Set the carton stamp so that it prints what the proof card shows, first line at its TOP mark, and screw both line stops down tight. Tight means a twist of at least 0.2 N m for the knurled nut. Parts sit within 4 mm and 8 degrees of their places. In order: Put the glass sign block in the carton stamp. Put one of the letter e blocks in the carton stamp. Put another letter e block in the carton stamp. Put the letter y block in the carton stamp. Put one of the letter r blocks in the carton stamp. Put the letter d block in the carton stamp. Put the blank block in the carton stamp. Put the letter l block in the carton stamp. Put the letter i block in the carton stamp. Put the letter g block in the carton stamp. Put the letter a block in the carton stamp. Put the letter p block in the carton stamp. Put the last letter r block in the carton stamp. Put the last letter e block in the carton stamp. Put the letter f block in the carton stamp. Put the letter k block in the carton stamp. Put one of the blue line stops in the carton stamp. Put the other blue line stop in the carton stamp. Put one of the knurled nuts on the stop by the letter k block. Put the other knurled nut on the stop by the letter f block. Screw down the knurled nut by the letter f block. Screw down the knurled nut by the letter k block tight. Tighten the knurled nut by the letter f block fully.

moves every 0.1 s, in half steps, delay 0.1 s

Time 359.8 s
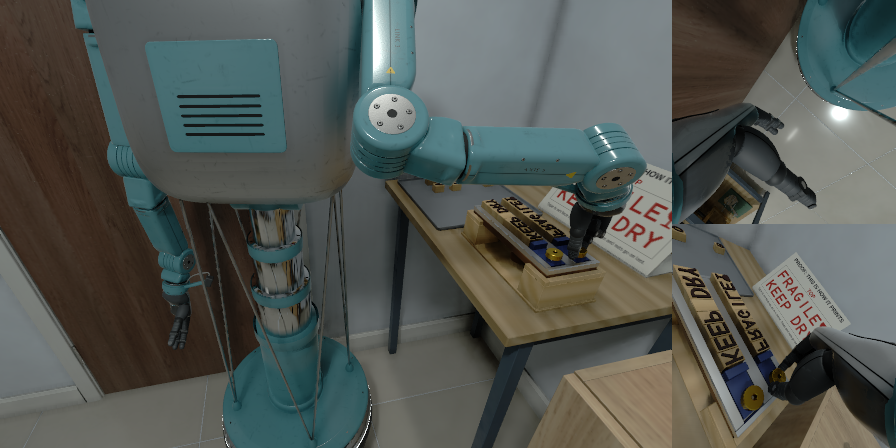C531 R604584376500600500581500559010t515529624i515564626m506545562e516528362 L391674401497557418525421444096t515512623i521394624m504394625e398555421

Rt501498500i500502500
R500500500t501497500i500502500
Rt500496500i500505499m500499504
Rt500497500i500504499m500498507
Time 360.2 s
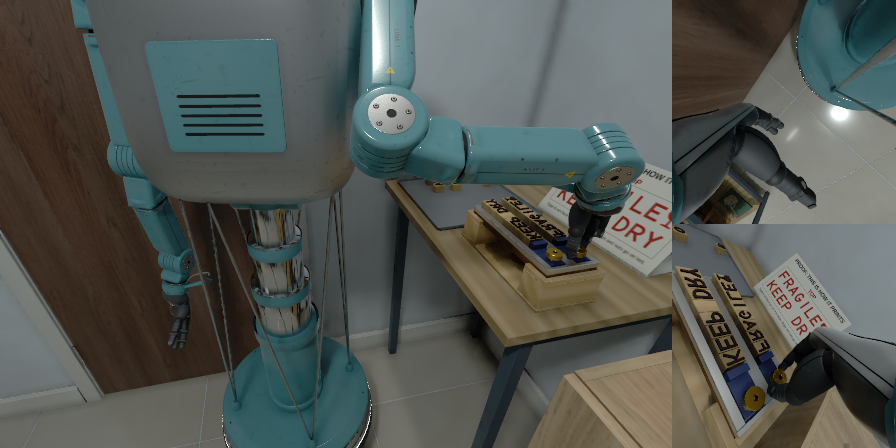C531 R604584376500600500580500559014t515527624i515567626m506545562e516528362 L391674402497557418525421444096t515512623i521394624m504394625e398555421

Ri500502500m500499508
Rm500499507
R500496500m500500505
R500490500m500500502
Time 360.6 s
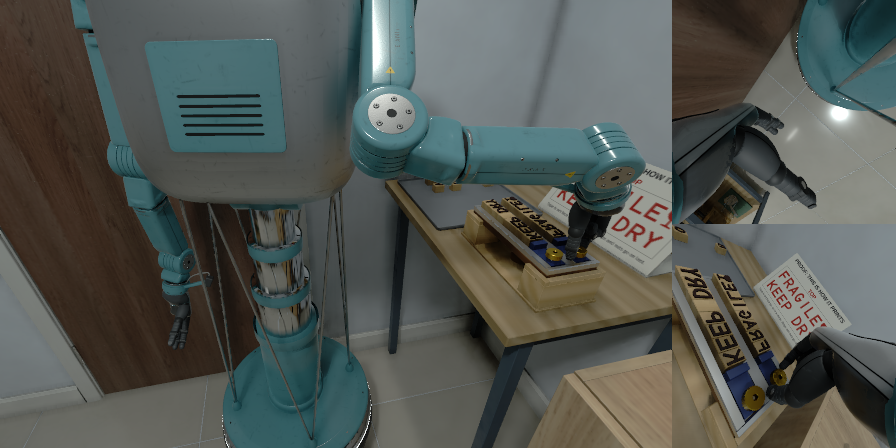C531 R604584376500600500580500559018t515524624i515570626m506543570e516528362 L391674402497557418525421444096t515512623i521394624m504394625e398555421

R500484500500494500500m500501502
R500480500500480500500
R500484500500464500500
R500494500500448502500
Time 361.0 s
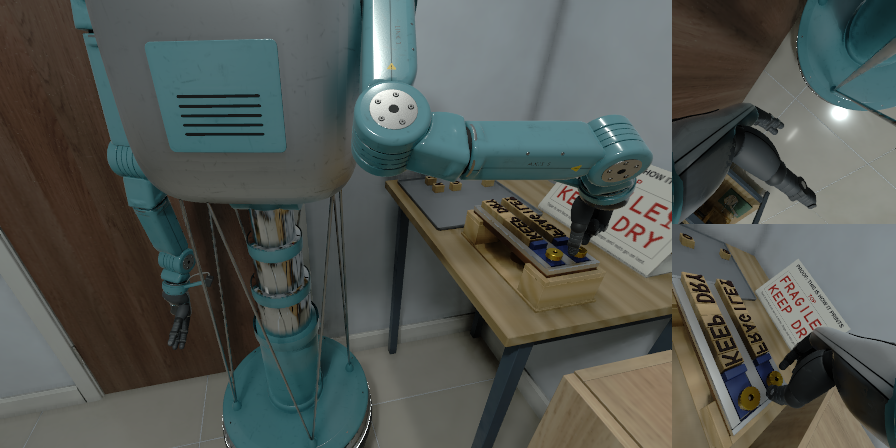C531 R604581376500600500576500565018t515524624i515570626m507544573e517526361 L391674402497557418525421444096t515512623i521394624m504394625e398555421

R500500502500430502500
R500500500500410500500
R500500500500398500500
R502500500500394500500e603484509
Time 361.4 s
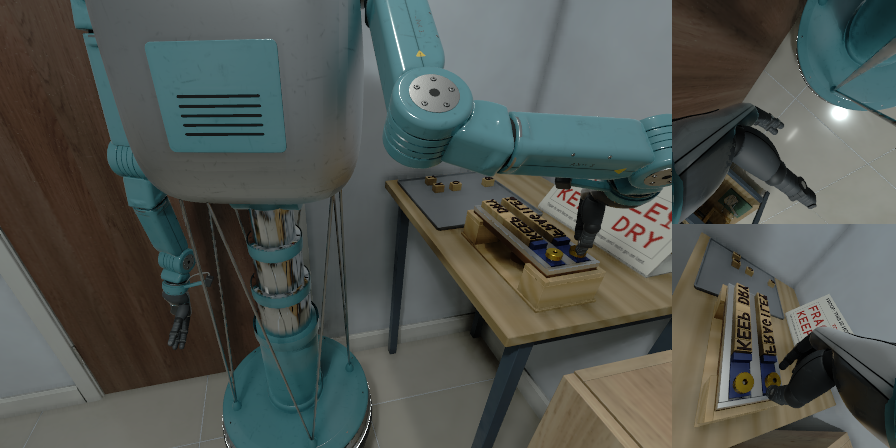C531 R604581376500600500536500593018t515524624i515570626m507544574e529522358 L391674402497557418525421444096t515512623i521394624m504394625e398555421

R502500500500394502500e601492522
R500500502500394502500 Le500500498
R500500502498392500500
R500500500498392500500
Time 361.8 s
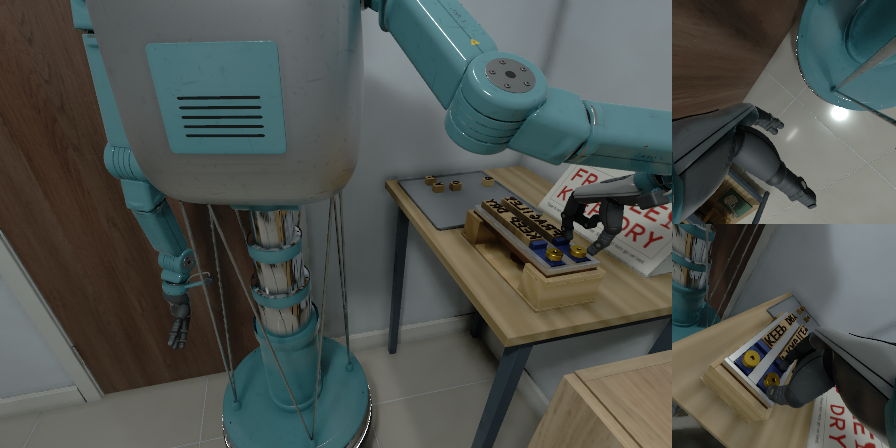C531 R604581376500600501460499592018t515524624i515570626m507544574e550518361 L391674401497557418525421444096t515512623i521394624m504394625e397555419

R500500498498394500500
R500500498498394500500e549468514
R500500500498408500500
R500500500500432500500
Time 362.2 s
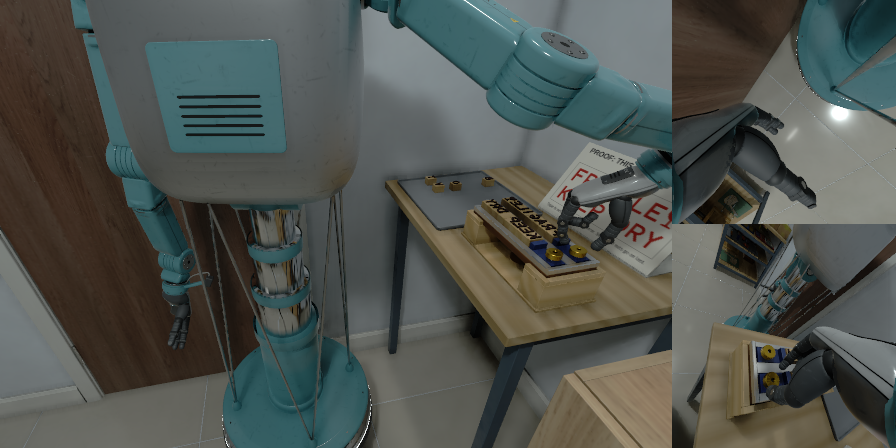C531 R604581376500600500407500536018t515524624i515570626m507544574e563512365 L391674401497557418525421444096t515512623i521394624m504394625e397555420

R500498500500460500500
R500500500500484500500
hold
hold
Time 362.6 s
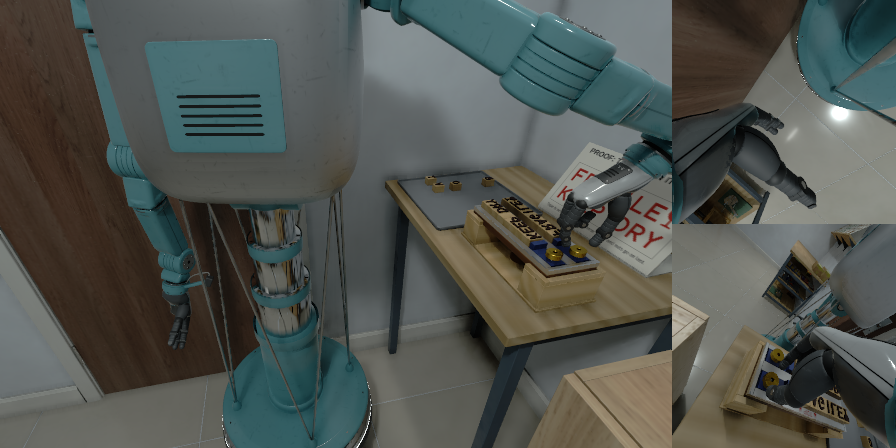C531 R604580376500600500400500502018t515524624i515570626m507544574e565509365 L391674402497557418525421444096t515512623i521394624m504394625e397555421

hold
R500504500
R501510498
R501516498
R500518500
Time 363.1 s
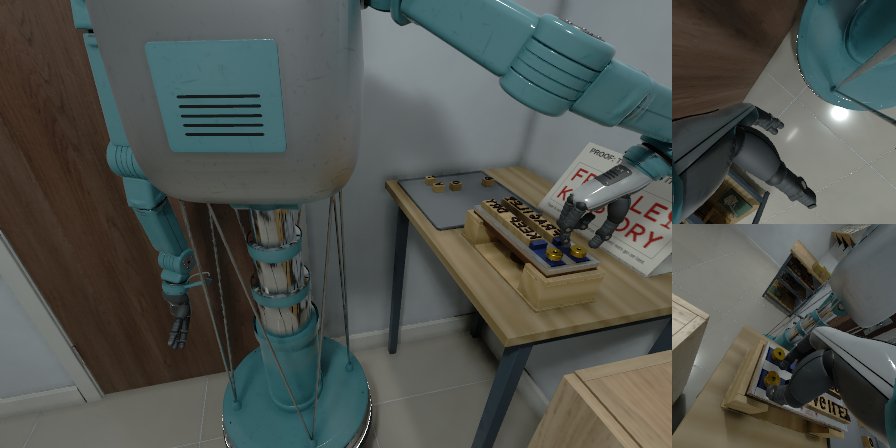C531 R604582376500600500400500503018t515524624i515570626m507544574e566510366 L391674402497557418525421444096t515512623i521394624m504394625e397555421

R500514500
R500508500
R500504500
R500502500
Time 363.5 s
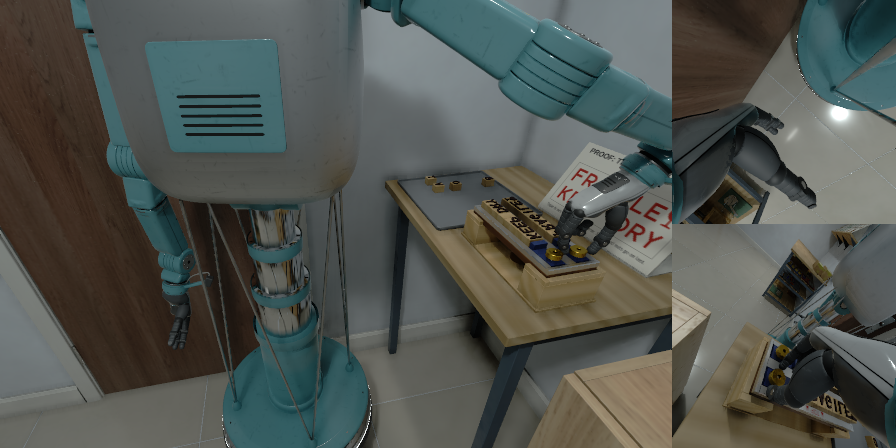C531 R604584376500600500400500503018t515524624i515570626m507544574e566511367 L391674402497557418525421444096t515512623i521394624m504394625e397555421

hold
hold
Rt500504501i500494500
hold
Rt500505500i500494500
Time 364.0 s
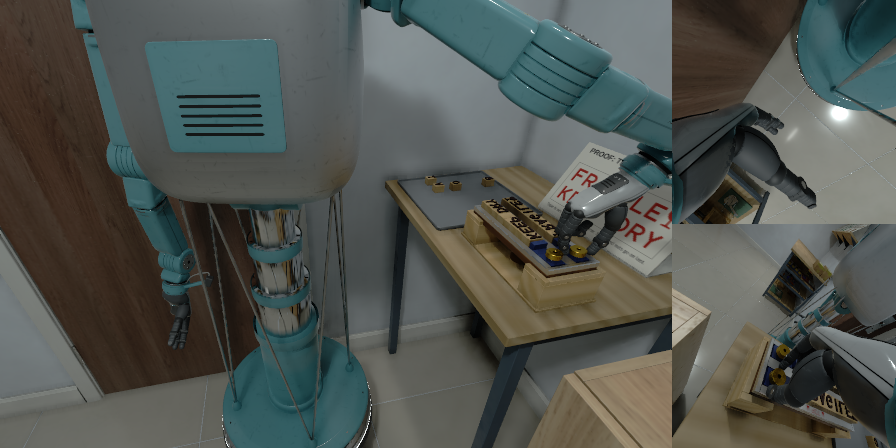C531 R604585376500600500400500503015t515525625i515568626m507544574e566511367 L391674402497557418525421444096t515512623i521394624m504394625e397555421

Rt500506500i501493500
Rt500506499i500498499
Rt500507498i501492498
Rt501514496i502485495m500500497
Rt502520493i504479492
R500500500500506500500m500500497
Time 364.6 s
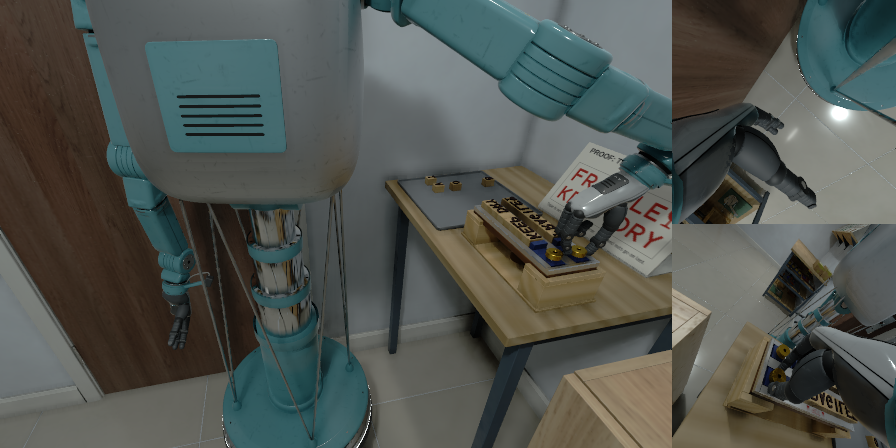C531 R604585376500600500400500503010t515529625i515564626m507544574e566511367 L391674402497557418525421444096t515512623i521394624m504394625e397555421

R500500500500518500500t502520493i503479492m500500497
R500498500500530500500i502480493m500500497
R500498500500542500500m500500497
R502500500500550500500
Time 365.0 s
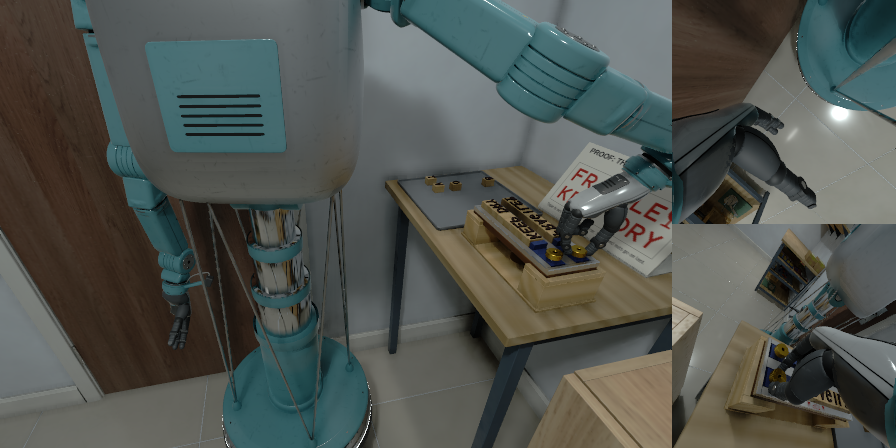C531 R604585376500600500401500515009t515529624i515563625m507544569e565512367 L391674402497557418525421444096t515512623i521394624m504394625e397555421

R502500500500552500500t503520494m500500497
R500500500500550500500
R500500500500550500500
R500500500500552500500m500500497
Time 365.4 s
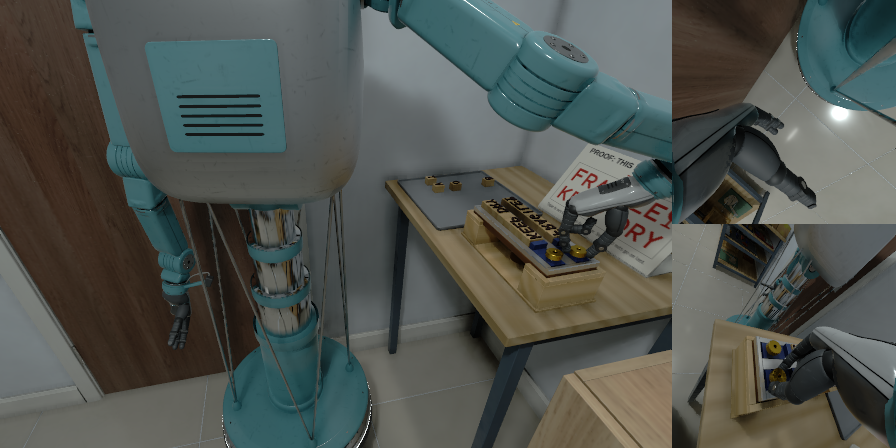C531 R604585376499600500413500550009t515530624i515563626m507544566e562514366 L391674402497557418525421444096t515512623i521394624m504394625e397555421

R500498500500552500500
R500498500500552500500
R500498500500550498500
R500498500500550498500
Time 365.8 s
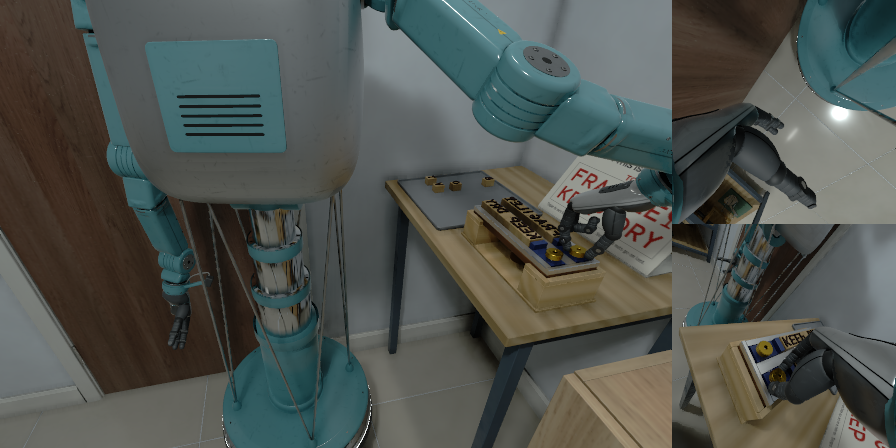C531 R604585376499600500438500579009t515530624i515563626m507544564e557517364 L391674402497557418525421444096t515512623i521394624m504394625e397555421

R500498500500552500500
R500498500502552500500
R500498500500550500500
R500498500500550500500
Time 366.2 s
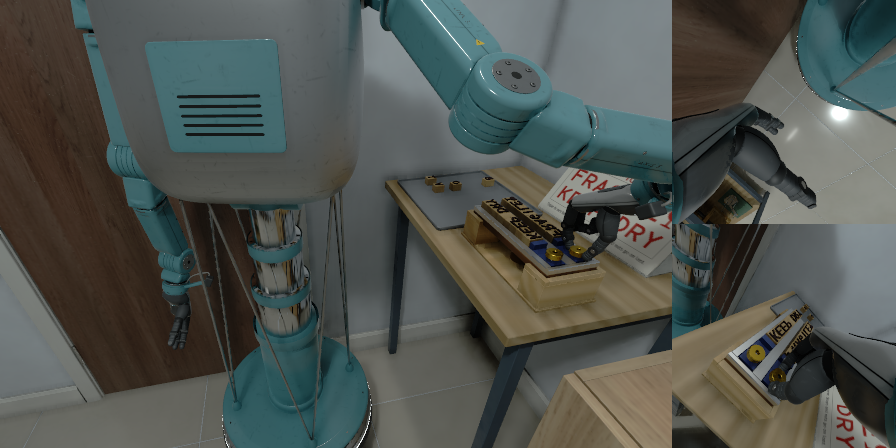C531 R604585376499600500472500596009t515530624i515563626m507544563e548520361 L391674402497557418525421444096t515512623i521394624m504394625e397555421

R500498500500552500500
R500498500500552498500
R500498500500550498500
R500498500502550500500
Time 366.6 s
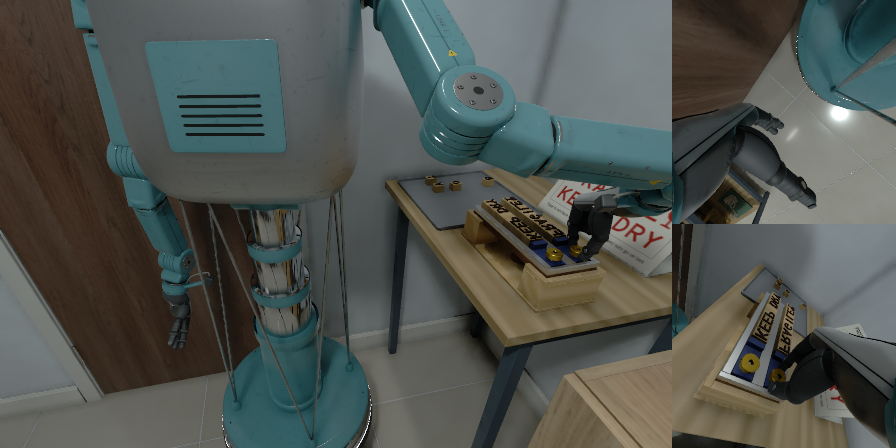C531 R604585376499600500510500600009t515529624i515563626m507544563e538523360 L391674402497557418525421444096t515512623i521394624m504394625e397555421

R500498500502552500500
R500498500500552500500
R500498500500552500500
R500498500500552500500
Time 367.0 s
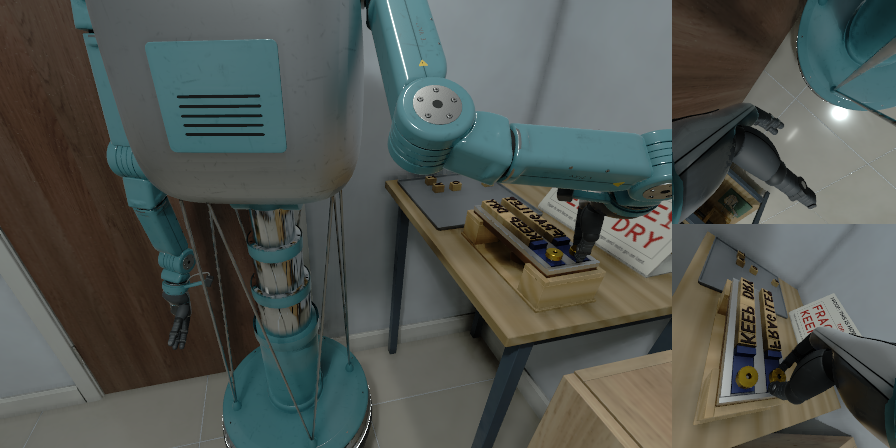C531 R604585376499600500546500589009t515529624i515563626m507544563e527526360 L391674402497557418525421444096t515512623i521394624m504394625e397555421

R498498500500550498500
R498498500500544498500
R498498500500534500500
R498498500500522500500
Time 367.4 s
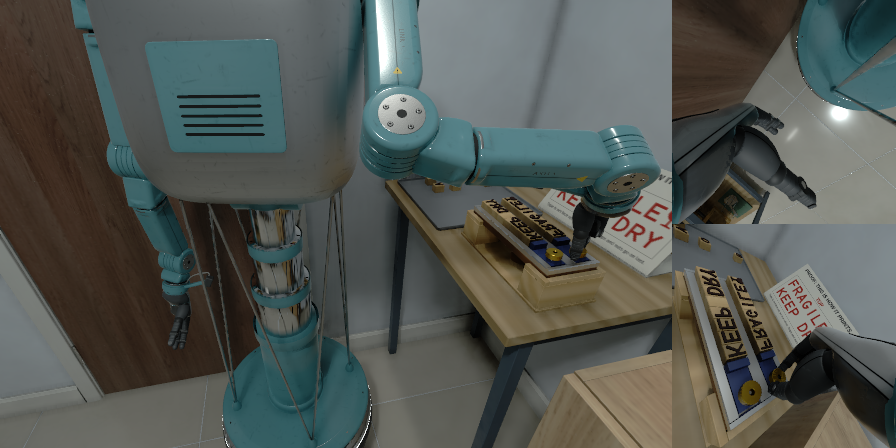C531 R604585376500600500574500567009t515529624i515563626m507544563e518528362 L391674402497557418525421444096t515512623i521394624m504394625e397555421

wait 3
Rt502510497i502489497
R500498500t501500500i500499500
Rt500499500i500501500
Rt500499500i500502500
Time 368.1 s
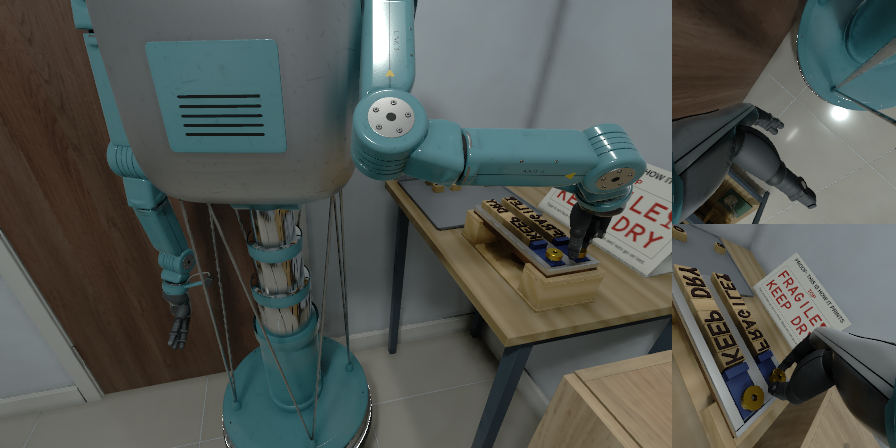C531 R605585376500600500580500559011t515528625i515564626m507544563e516529363 L391674402497557418525421444096t515512623i521394624m504394625e397555421

Rt500498500i500502500
Rt500498500i500502500
Rt500495500i500505500m500500502
Rt500497500m500500506
Rm499500507
Rm499500506
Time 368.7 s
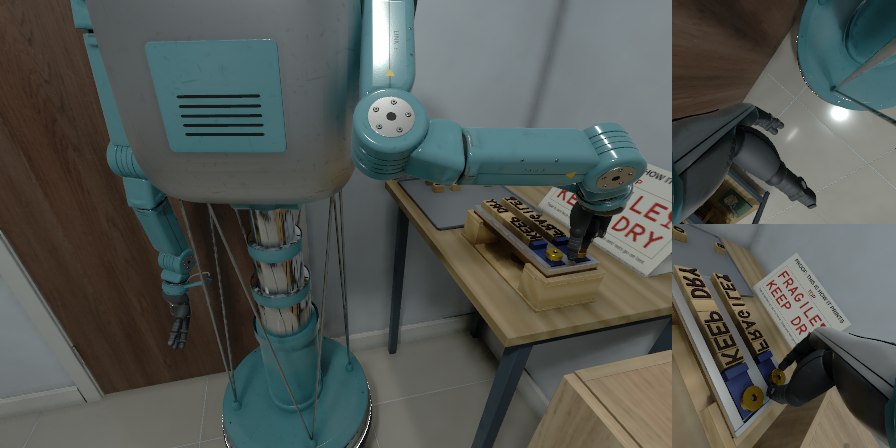C531 R604584376500600500580500559018t514524625i515569626m507544565e516529363 L391674402497557418525421444096t515512623i521394624m504394625e397555421

Rt501500500m500500505
Rm500499504
R500496500m500500502
R498490500m500500502
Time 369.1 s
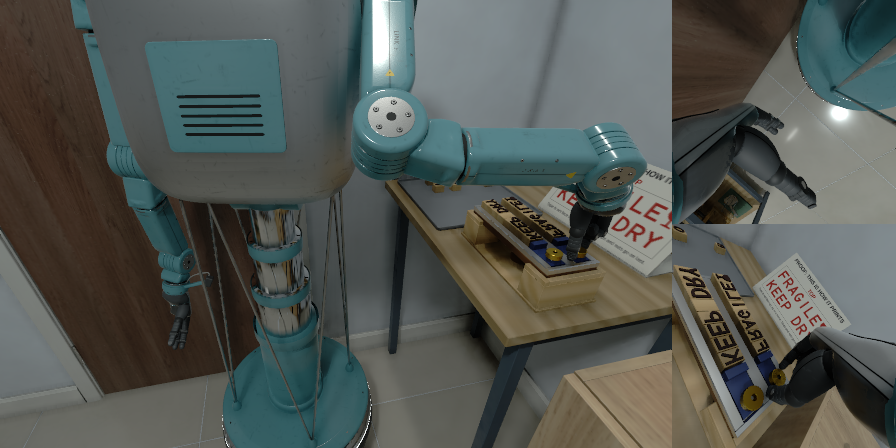C531 R604584376500600500580500559019t515524625i515571626m506544573e516529363 L391674402497557418525421444096t515512623i521394624m504394625e397555421

R498484500500492500500
R500482500500480500500m500500501
R502486500500464500500
R502492500500448500500
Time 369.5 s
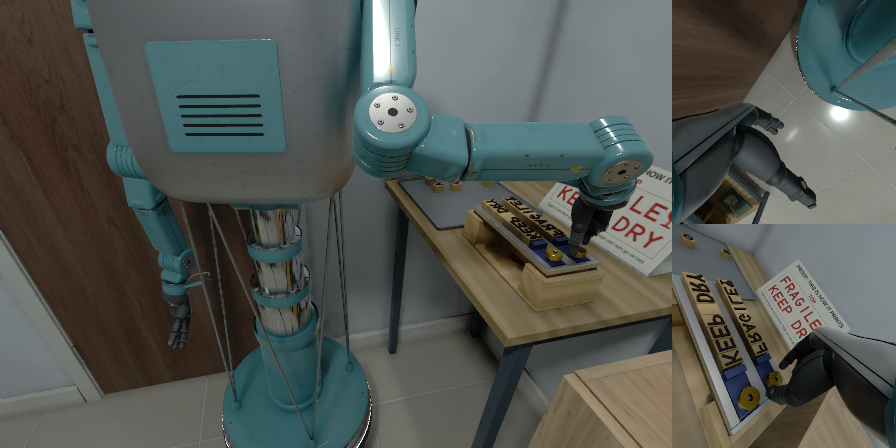C531 R604582376500600500576500565019t515523625i515571626m506543574e517527362 L391674402497557418525421444096t515512623i521394624m504394625e397555421

R500498500500430502500
R500500500500410502500
R500500500500398500500
R502500500500394500500
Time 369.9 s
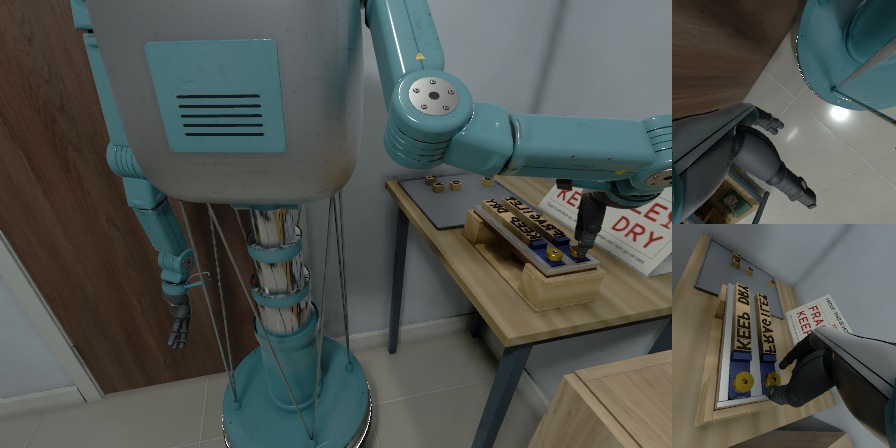C531 R604581376499600500536500593019t515523625i515571626m506543574e530522358 L391674402497557418525421444096t515512623i521394624m504394625e397555421

R500500500500394500500
R500498502500394500500
R500498502498394500500
R502500500498392500500
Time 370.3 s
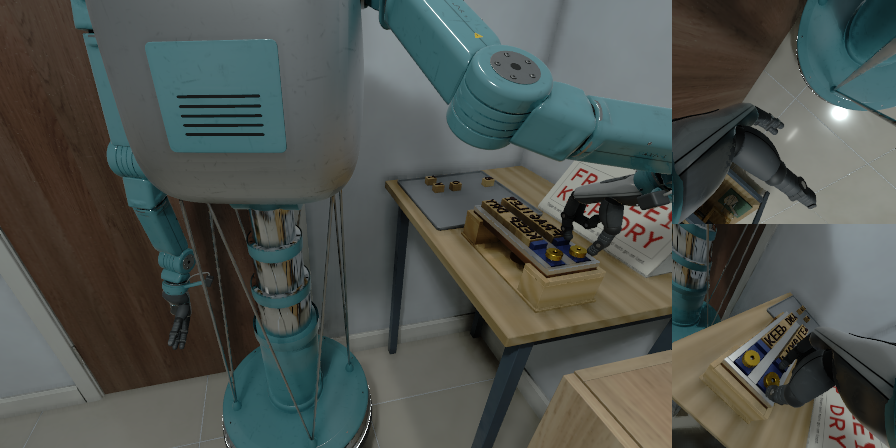C531 R604580376500600501460499591019t515523625i515571626m506543574e550516360 L391674402497557418525421444096t515512623i521394624m504394625e397555421

R501502498498392500500
R501502498498394500500
R500500500498408500500
R500498500498434500500
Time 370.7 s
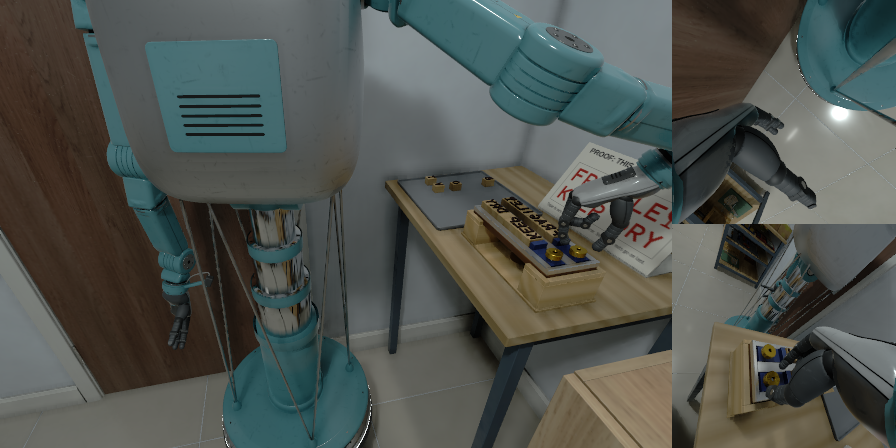C531 R604581376500600500407500536019t515523625i515571626m506543574e563511365 L391674402497557418525421444096t515512623i521394624m504394625e397555421

R498500500500460500500
hold
R500500500
hold
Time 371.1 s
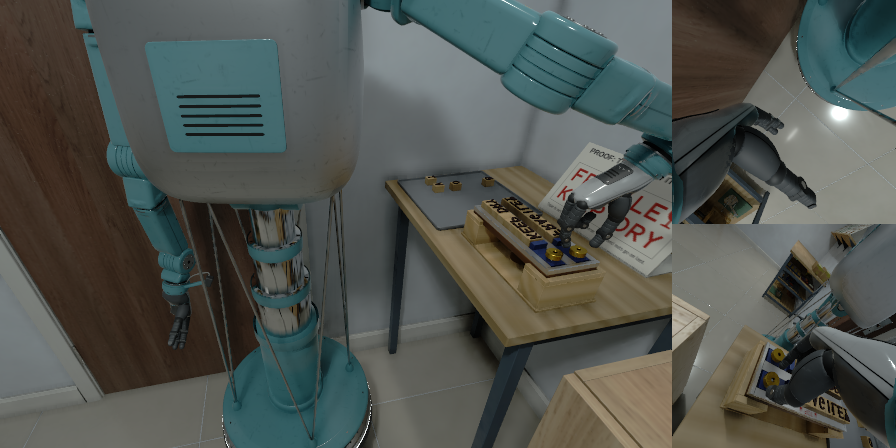C531 R604581376500600500400500502019t515523625i515571626m506543574e566509365 L391674402497557418525421444096t515512623i521394624m504394625e397555421

hold
R500506502500500500500
R500512502
R502516501
R502516500
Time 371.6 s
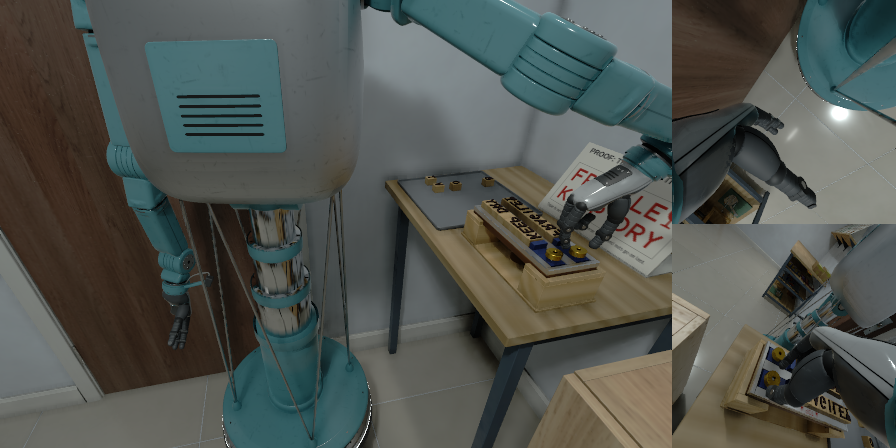C531 R604582376500600500400500503019t515523625i515571626m506543574e566509366 L391674402497557418525421444096t515512623i521394624m504394625e397555421

R500514500
R498510500
hold
R500500498
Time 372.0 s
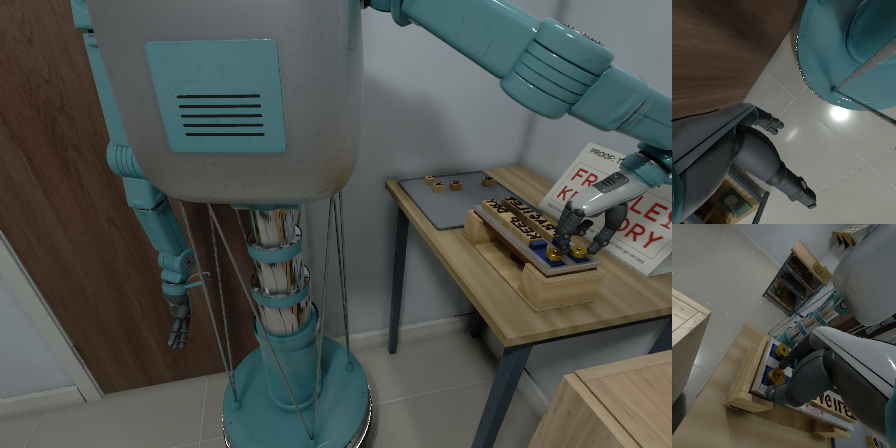C531 R604585376500600500400500503019t515523625i515571626m506543574e567511367 L391674402497557418525421444096t515512623i521394624m504394625e397555421

hold
hold
Rt500503500i500495500
Rt500506500i500493500
Ri500493500
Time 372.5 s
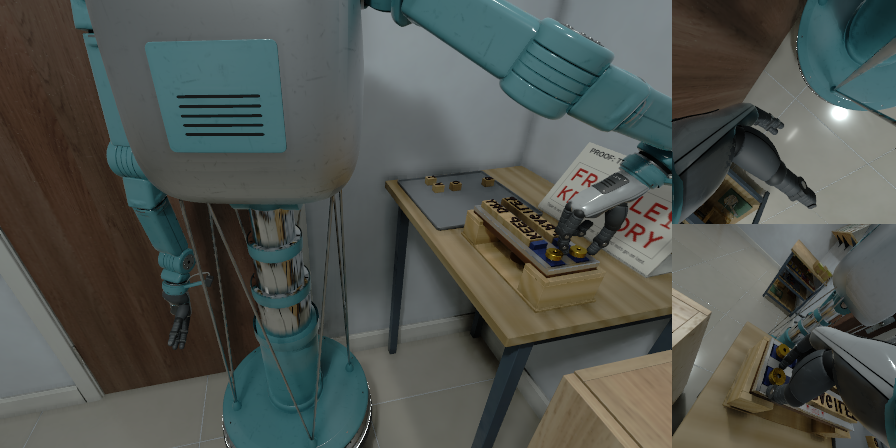C531 R604585376500600500400500503016t515525625i515569626m506543574e566511367 L391674402497557418525421444096t515512623i521394624m504394625e397555421

Rt500505500i500492500
Rt500500499i500496499
Rt500507498i501490497m500500499
Rt501515496i503483494m500500497
Rt502521494i504479492
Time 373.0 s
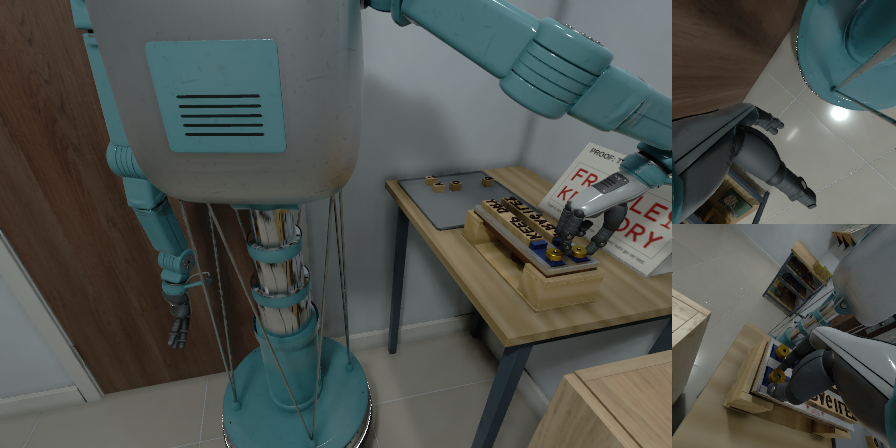C531 R604585376500600500400500503011t515528624i515564626m506544574e566511367 L391674402497557418525421444096t515512623i521394624m504394625e397555421

R502500500500502500500m500500497
R502500500500512500500i503479493m500500497
R502498500500524500500m500500497
R500498500500536500500m500500497
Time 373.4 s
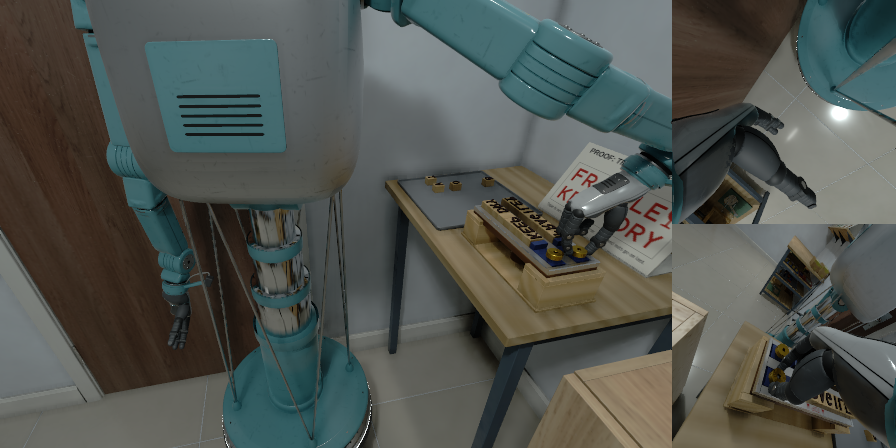C531 R604585376500600500400500509009t514529624i516563626m506544570e566511367 L391674402497557418525421444096t515512623i521394624m504394625e397555421

R500498500500546500500
R500500500500552500500m500500497
R500500500500552500500
R500498500500552500500
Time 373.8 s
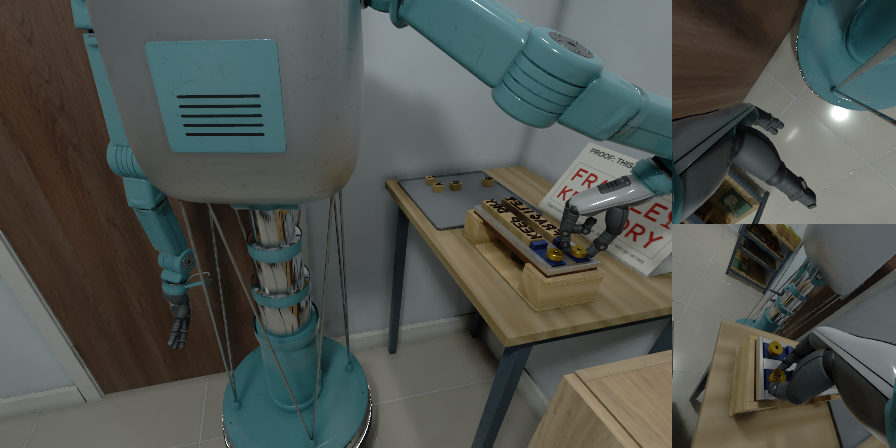C531 R604585376499600500409500542009t514529624i516563626m506544567e564513366 L391674402497557418525421444096t515512623i521394624m504394625e397555421

R500498500500552500500t504520493m500500497
R500500500500550500500
R500500500500550498500
R500498500500550498500m500501498
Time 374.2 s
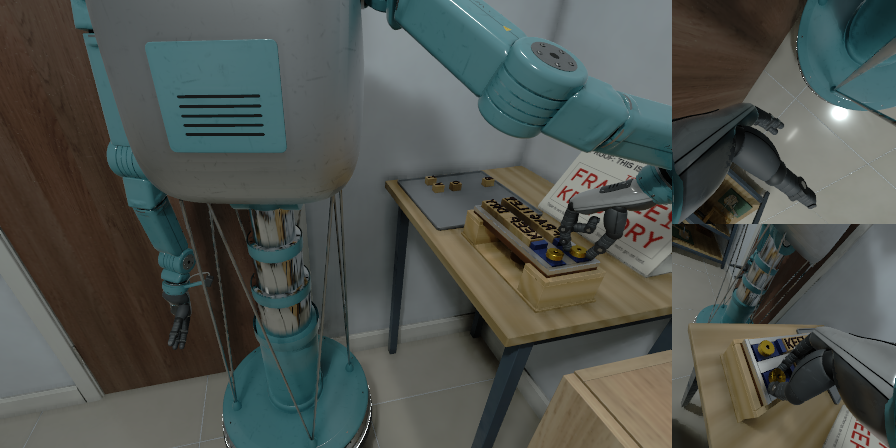C531 R604585376499600500431500572009t515529624i516563626m507544564e559515365 L391674402497557418525421444096t515512623i521394624m504394625e397555421

R500498498500552500500
R500500500500552500500
R500500500500552500500
R500498500500550500500
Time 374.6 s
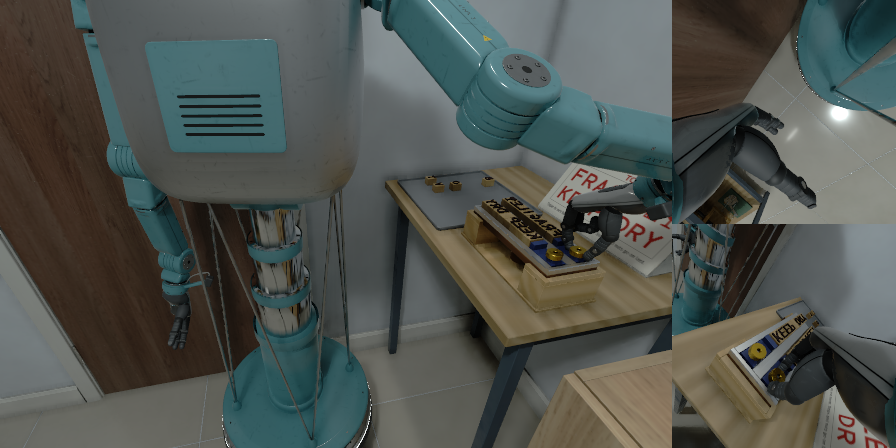C531 R604585376499600499463500593010t516529624i516563626m507545562e552518362 L391674402497557418525421444096t515512623i521394624m504394625e397555421

R500498500500550500500
R500500500500552498500
R498500500501552498500
R498500500502550500500
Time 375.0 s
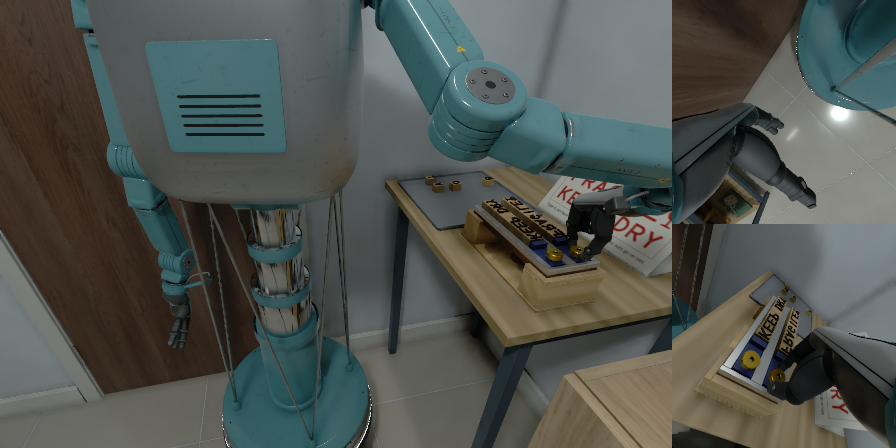C531 R605585376499600500500500600010t516529624i516563626m507545562e542521360 L391674402497557418525421444096t515512623i521394624m504394625e397555421

R498500500500550500500
R498500500500552500500
R498500500500552500500
R499500502500550500500
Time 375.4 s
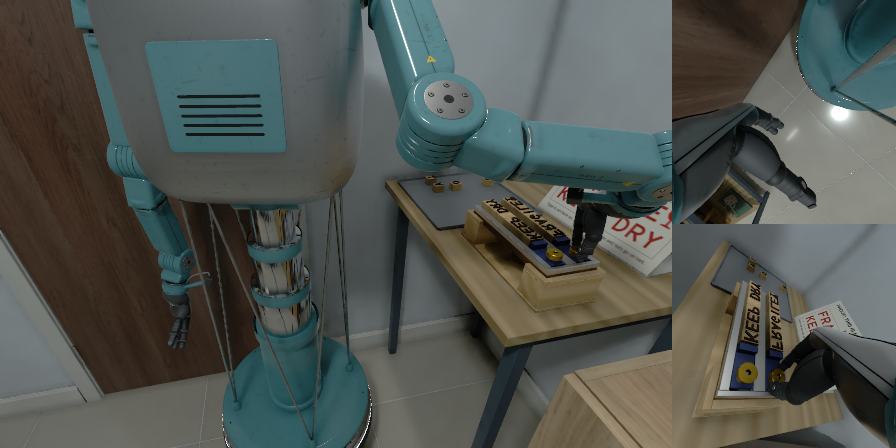C531 R605585376500600500537500593010t516529624i516563626m507545562e531524360 L391674402497557418525421444096t515512623i521394624m504394625e397555421

R499500502500550500500
R499500502500552500500
R499500502500550500500
R500500502500540500500
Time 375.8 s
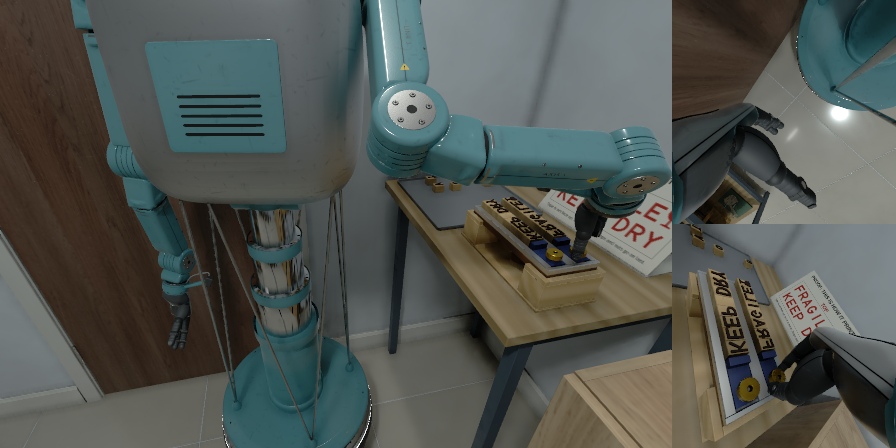C531 R605585376499600500569500572010t515529624i516562626m507545562e521527361 L391674402497557418525421444096t515512623i521394624m504394625e397555421

R500500502500526500500e481496497
R499500502500514500500 Le499500494
hold
hold
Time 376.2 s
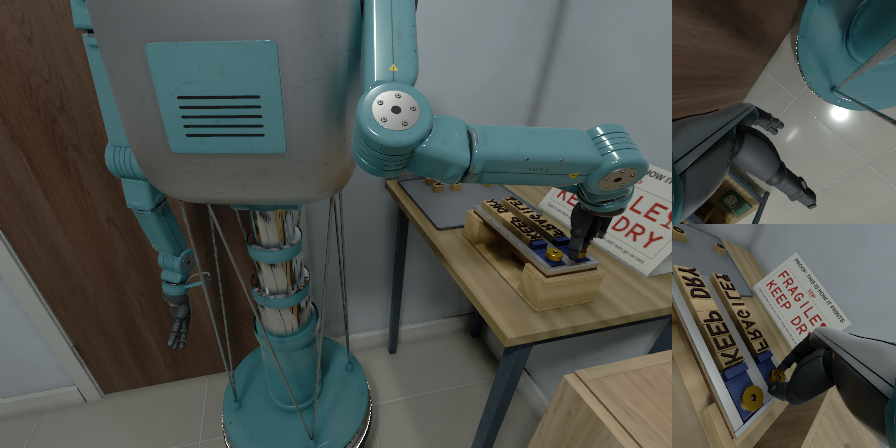C531 R605585376500600501581500559010t515529624i516562626m507545562e517527361 L391674401497557418525421444096t515512623i521394624m504394625e397555419

hold
Rt502515496i502485495
Rt501505499i501495499
Rt500499500i500501500
Rt500499500i500501500
Rt500498500i500502500
R500500500i500502500
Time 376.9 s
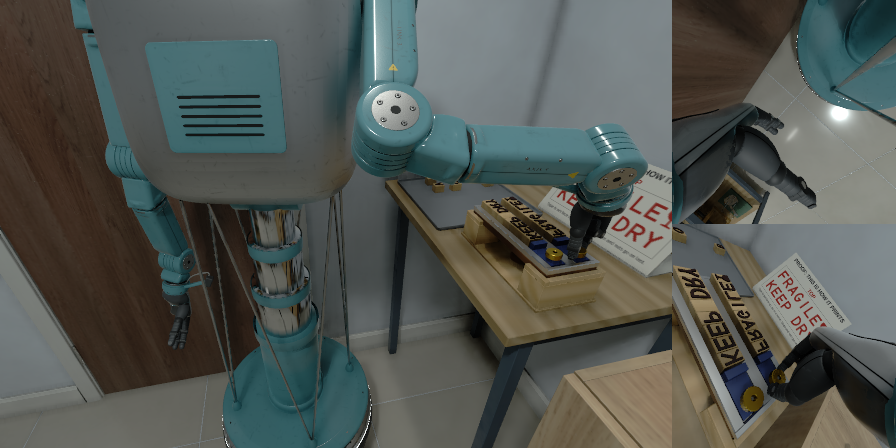C531 R605585376500600501581500559013t515527624i515564626m507545562e516527361 L391674402497557418525421444096t515512623i521394624m504394625e397555420

Rt501495500i500507500m500500502
Ri500506499m500497504
Rt500497500i500504499m500499509
Rt500501500m500499509
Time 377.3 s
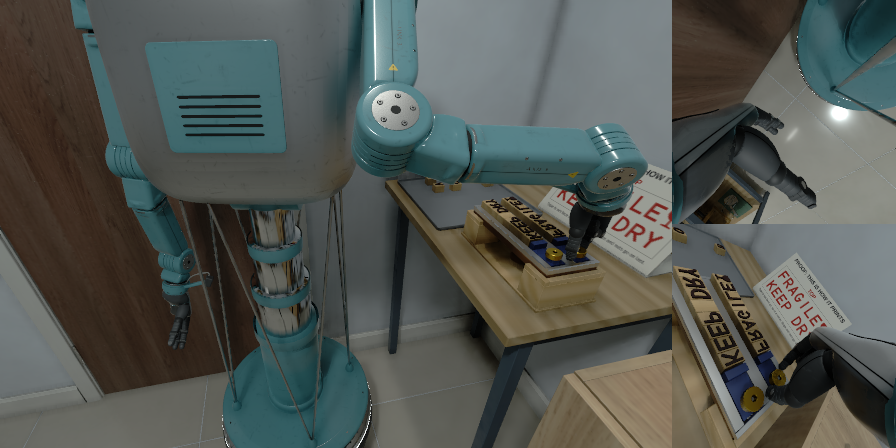C531 R605585376500600501581500559019t515522624i515570626m507543565e517527361 L391674402497557418525421444096t515512623i521394624m504394625e397555420

R500498500
R500492500m500501504e500490492
R500486498500498500500i500499500e500480485
R500482498500486500500e509468477
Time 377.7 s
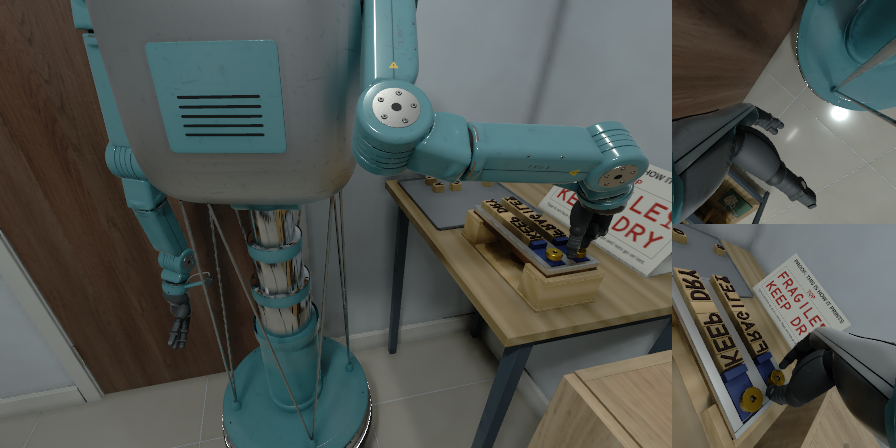C531 R605584376500600501580500559018t515524624i515571625m507543573e517526361 L391674402497557418525421444096t515512623i521394624m504394625e397555420

R500482500500472500500e522462474
R502488500500456500500
R500496500500440500500e548496496
R500500500500420500500e567506505
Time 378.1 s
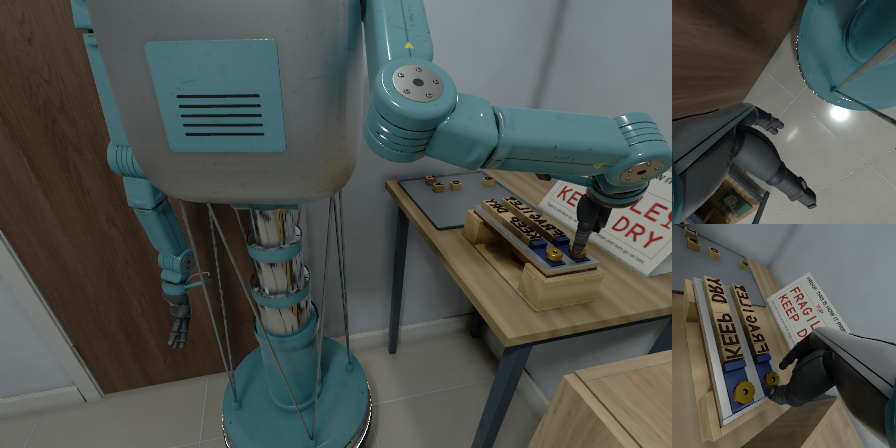C531 R604581376500600500563500578018t515524624i515570625m507544574e521519356 L391674402497557418525421444096t515512623i521394624m504394625e398555421

R500500500500402500500e589502510
R502500500500394500500 Le500500498
R502500501500394502500e602492521
R500500502499394502500
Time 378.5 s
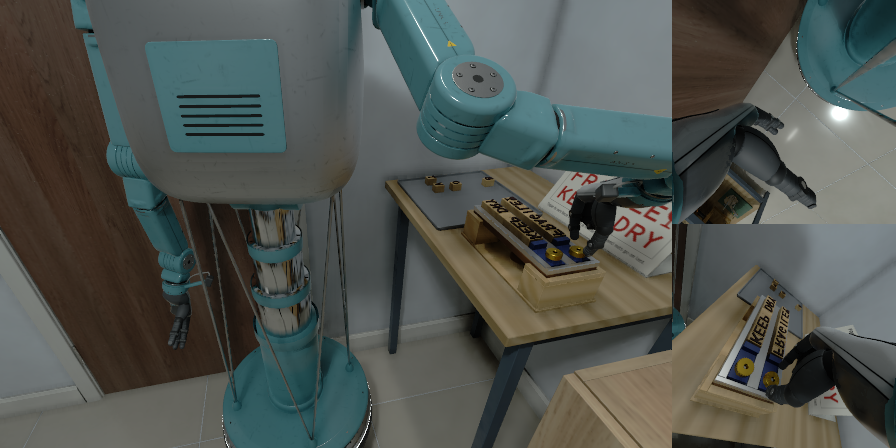C531 R604581376500600500497500600018t515524624i515570625m507544574e538519358 L391674402497557418525421444096t515512623i521394624m504394625e397555420

R500500502498394500500
R500500500498392500500
R500500498498392500500
R501500498498394500500
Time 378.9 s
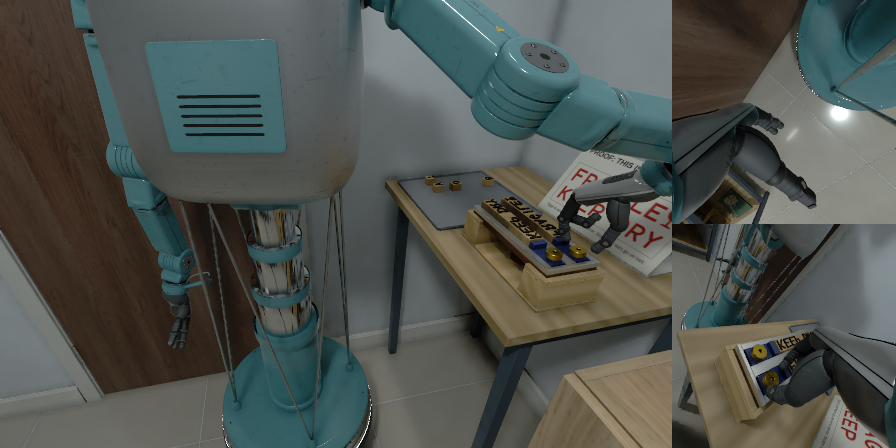C531 R604581376500600500427500569018t515524624i515570625m507544574e556515363 L391674402497557418525421444096t515512623i521394624m504394625e397555420

R500500500498398500500
R500500500500420500500
R498500500500446502500
R500500498500474500500
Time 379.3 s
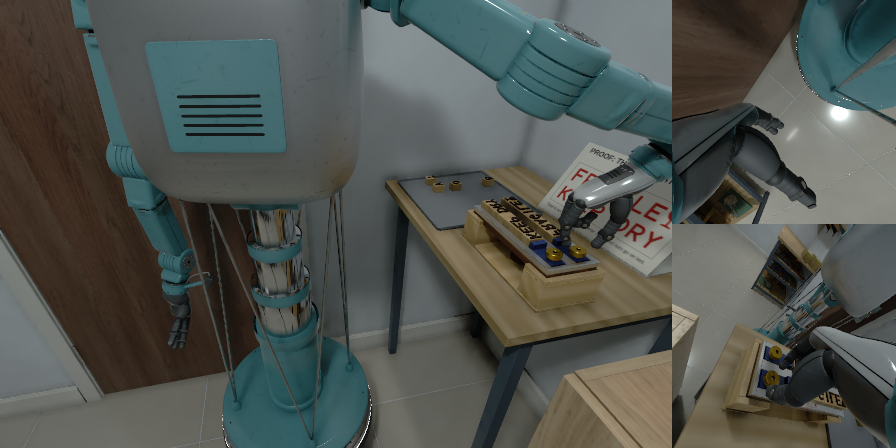C531 R604581376500600500401500510018t515524624i515570625m507544574e565511366 L391674402497557418525421444096t515512623i521394624m504394625e397555420

R500500500500492500500
hold
hold
R500506502
R500512502
